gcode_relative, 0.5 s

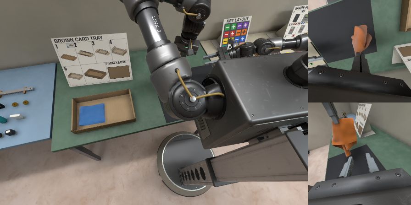R 457 -49 987, 15 91 -39, 99 -16 2, 38. L 416 129 1057, 3 0 -100, 40 92 2, 2. Base. Camera -106 390 1606, 47 -12 -88, -17 -98 4

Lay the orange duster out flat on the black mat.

T1 G91 G1 X0.8 Y9.3 Z7.4 A6.2 B0.2 C-1.7 S36.2
T2 G91 G1 X6.5 Y-11.6 Z4.0 A0.2 B0.0 C-5.2 S0.0
